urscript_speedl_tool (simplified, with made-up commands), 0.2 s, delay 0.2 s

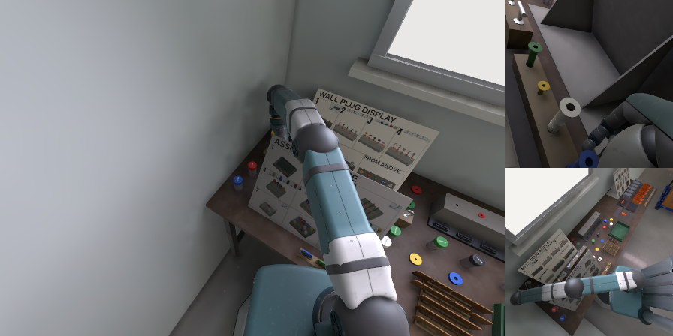R 126 724 589, 10 98 14, -1 14 -99, 17, tips 15 25 125, 15 69 126, 7 43 74. Base. Camera 789, 0 82 58, 100 0 0

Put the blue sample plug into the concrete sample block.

speedl(in_tool([-0.003, -0.001, -0.004, 0.00, 0.00, 0.00]), a=5)
rq_move(249)
set_thumb([0.000, 0.019, 0.000])
set_index([0.003, -0.025, 0.001])
set_middle([0.000, 0.000, 0.000])
set_base([0.000, 0.000, 0.00])
